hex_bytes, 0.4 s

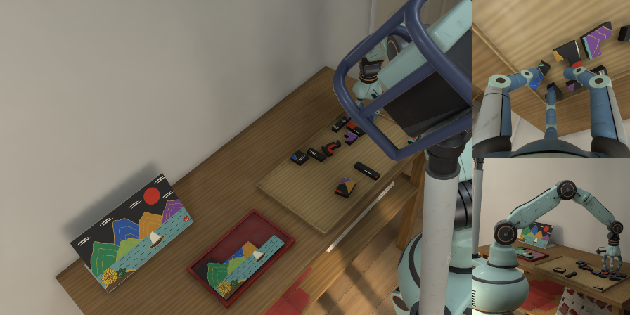R 302 1161 1249, -1 100 -1, -95 0 30, 47, tips 0 -32 147, 27 16 147, -27 16 146. Base. Camera 1221, -10 73 68, 99 13 0

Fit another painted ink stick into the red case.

6DC7788BC80580281AABE800800800800800800800800800800800800
